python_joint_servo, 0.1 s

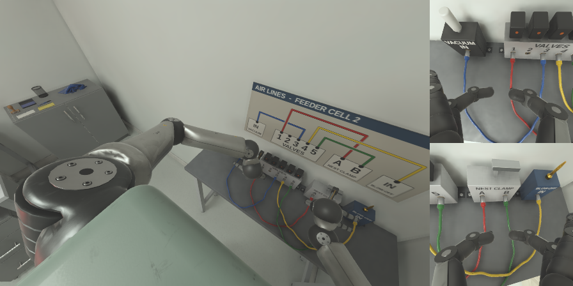R joints 19 27 -52 104 43 -84 100, 571 -199 133, 53 -25 -81, -8 -97 24, 22, tips 0 -21 129, 23 102 129, 0 19 130, -23 97 134. L joints 59 33 -85 101 -63 -59 -131, 576 133 130, 55 8 -83, -1 -100 -10, 22, tips 0 21 129, 23 -102 129, 0 -19 131, -23 -103 129. Torso joints 942. Base. Camera 119 47 807, 54 40 -74, 59 -81 0
right.servo_j([0.326, 0.476, -0.914, 1.821, 0.754, -1.472, 1.748])
right.gripper.move(0.022)
right.move_thumb(0.000, -0.021, 0.129)
right.move_index(0.023, 0.102, 0.129)
right.move_middle(0.000, 0.019, 0.130)
right.move_ring(-0.023, 0.097, 0.134)
left.servo_j([1.032, 0.578, -1.491, 1.755, -1.092, -1.023, -2.295])
left.gripper.move(0.022)
left.move_thumb(0.000, 0.021, 0.129)
left.move_index(0.023, -0.102, 0.129)
left.move_middle(0.000, -0.019, 0.131)
left.move_ring(-0.023, -0.103, 0.129)
torso.move(0.942)
base.move(0.000, 0.000, 0.000)

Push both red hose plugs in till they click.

right.servo_j([0.342, 0.561, -0.971, 1.922, 0.791, -1.536, 1.778])
right.gripper.move(0.025)
right.move_thumb(0.000, -0.022, 0.129)
right.move_middle(0.000, 0.020, 0.130)
right.move_ring(-0.023, 0.101, 0.131)
left.servo_j([1.024, 0.610, -1.457, 1.846, -1.224, -1.042, -2.179])
left.gripper.move(0.025)
left.move_thumb(0.000, 0.022, 0.129)
left.move_index(0.023, -0.103, 0.129)
left.move_middle(0.000, -0.020, 0.131)
